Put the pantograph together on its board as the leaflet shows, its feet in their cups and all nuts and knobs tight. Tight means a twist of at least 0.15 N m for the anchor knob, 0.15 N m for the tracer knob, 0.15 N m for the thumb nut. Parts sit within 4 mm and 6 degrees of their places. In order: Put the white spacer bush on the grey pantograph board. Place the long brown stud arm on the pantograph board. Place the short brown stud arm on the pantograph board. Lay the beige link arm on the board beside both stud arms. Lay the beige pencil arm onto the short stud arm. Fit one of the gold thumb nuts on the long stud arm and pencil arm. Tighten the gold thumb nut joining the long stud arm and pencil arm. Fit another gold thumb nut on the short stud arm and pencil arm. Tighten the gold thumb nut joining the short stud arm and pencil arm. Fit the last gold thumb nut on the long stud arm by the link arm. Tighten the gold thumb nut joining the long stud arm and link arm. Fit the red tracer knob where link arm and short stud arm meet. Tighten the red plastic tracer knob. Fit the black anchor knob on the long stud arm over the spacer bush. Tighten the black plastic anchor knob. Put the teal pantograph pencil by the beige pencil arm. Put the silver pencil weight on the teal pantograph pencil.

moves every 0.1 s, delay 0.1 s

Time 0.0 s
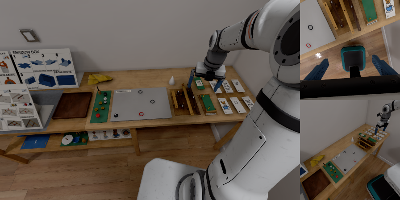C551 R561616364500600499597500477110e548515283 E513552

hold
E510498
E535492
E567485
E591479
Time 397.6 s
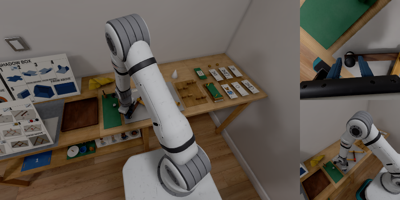C552 R465688363501600499539500592041e485545336 E486553

hold
hold
R500499499501500500494
R500499499501500500494
R500500500500500500494
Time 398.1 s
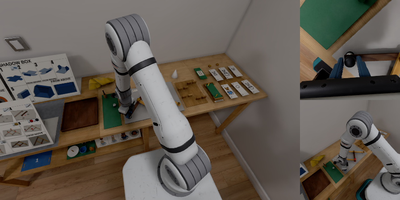C552 R465688363501600500539500592032e485544336 E486553

R500500500499500500494
R500500500500500500494
hold
R500500500500500500494
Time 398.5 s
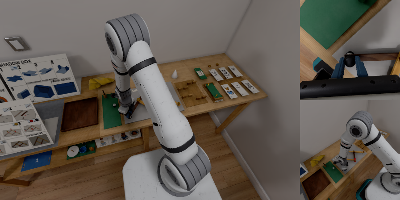C552 R465688363501600500539500592026e485544336 E486553

hold
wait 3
R500500500500504500500
R500500500500519500500
R500500500500533500500
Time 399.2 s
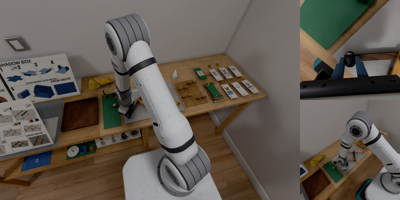C552 R465688363501600500544500590026e485544336 E486553

R500500500500539500500
R500500500500540500500
R500500500500540500500
R500500500500540500500
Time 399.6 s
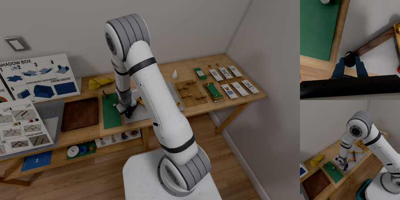C552 R464688363501600499586500551026e485544336 E486553

R500500500500541500500
R500500500500541500500
R500500500500540500500
R500500500500540500500
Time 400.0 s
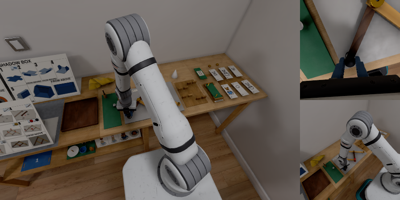C552 R464688364500600499600500494026e485544336 E486553

R500500500500540500500
R500500500500540500500
R500500500500541501500
R500500500500541501500
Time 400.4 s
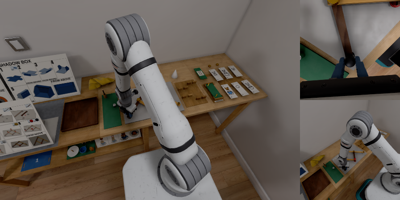C552 R464688365499600499579500439026e485544336 E486553

R500500500500540500500
R500500500500540500500
R500500500500540500500
R500500500500540500500
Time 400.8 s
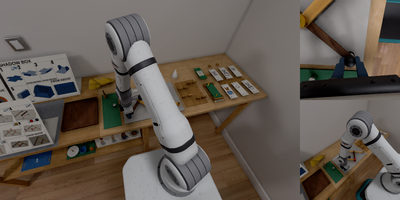C552 R464688365499600500531500405026e485544336 E486553

R500500500500541500500
R500500500500541500500
R500500500500537500500
R500500500500522500500
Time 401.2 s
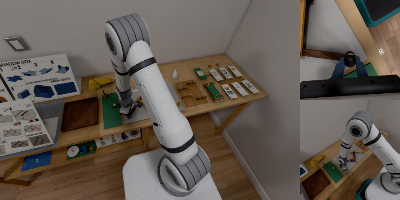C552 R465688365499600500472500404026e485544336 E486553

hold
hold
R500500500500500500515
hold
hold
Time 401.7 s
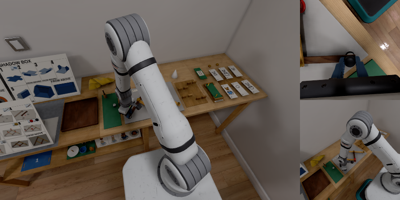C552 R465688365499600501460500408026e485544336 E486553

hold
hold
hold
R500500500500494500500
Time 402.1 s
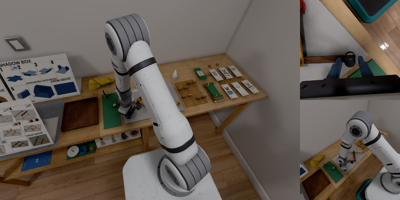C552 R465688365499600501460500408041e485544336 E486553

R500500500500473500500
R500499500500451500500
R500499500500441500500
R500500499500440500500
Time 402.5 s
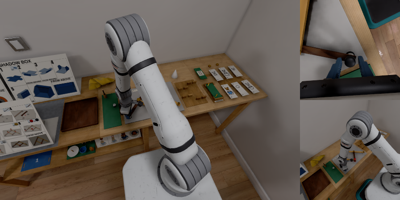C552 R465688365499600500497500400041e485544336 E486553

R500500499500439500500
R501500500500439500500
R501500500500439500500
R500500500500439500500
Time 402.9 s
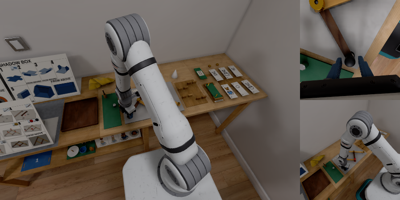C552 R464688365499600499576500435041e485544336 E486553

R499500500500439500500
R500500500500439500500
R500500500500440500500
R500499500500440500500
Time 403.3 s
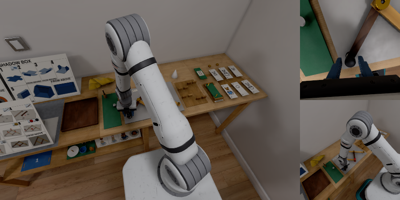C552 R464688364500600499598500520041e485544336 E486553

R500499500500439500500
R501500500500445500500
R501500500500466500500
hold
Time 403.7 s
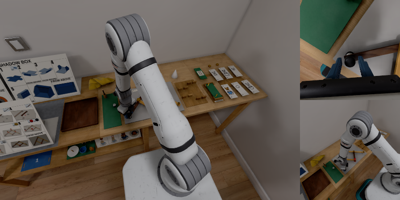C552 R465688363501600499549501587041e485545336 E486553

hold
R500500499
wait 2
R500500500500500500494
hold
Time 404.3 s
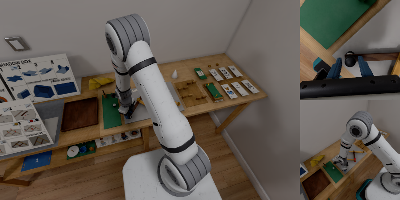C552 R465688363501600499540501592041e485544336 E486553

hold
R500499500500500500494
hold
R500500500500500500494
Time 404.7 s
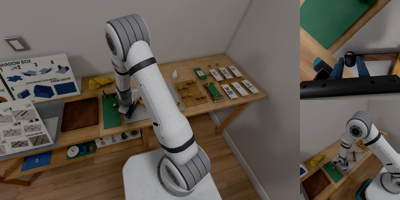C552 R465688363501600499539501592029e485544336 E486553

hold
R500500500500500500494
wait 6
R500500500500504500500
R500500500500518500500
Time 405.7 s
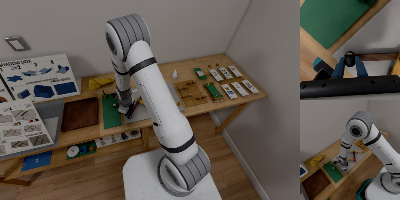C552 R465688363501600499539500592026e485544336 E486553

R500500500500533500500
R500500499500540500500
R500500500500500500500
hold
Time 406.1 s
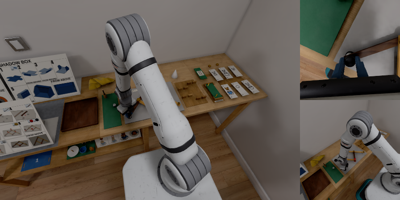C552 R465688363500600499572500569026e485544336 E486553

hold
hold
hold
R500500500500500500515
hold
